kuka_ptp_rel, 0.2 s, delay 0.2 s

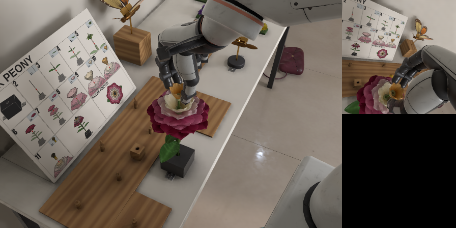R joints -9 -24 138 -46 47 46, 469 0 1029, 0 0 -100, 88 -47 0, 36, tips 21 37 177, 34 94 178, 9 95 178, -14 58 92, -30 55 83. Torso joints 491. Camera 161 460 1540, 40 -55 -73, -81 -58 0

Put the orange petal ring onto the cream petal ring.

GRIP(35.3)
